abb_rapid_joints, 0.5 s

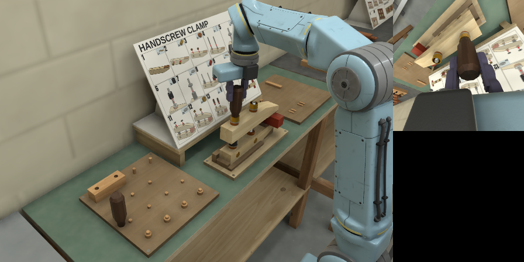R joints 7 7 -13 89 -30 102 154, 454 -131 222, 0 0 -100, 43 90 0, 29. Torso joints 299. Base. Camera 16 562 665, 53 -63 -57, -76 -65 0
MoveAbsJ [7.1,7.4,-12.8,88.5,-29.9,101.6,153.8], vmax, fine, tool0;
g_MoveTo 28.8;
Set_torso [299.1];
Set_base [0.0,0.0,0.0];

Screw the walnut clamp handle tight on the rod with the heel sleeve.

MoveAbsJ [7.3,7.5,-12.9,88.4,-29.7,102.1,153.6], vmax, fine, tool0;
g_MoveTo 44.0;
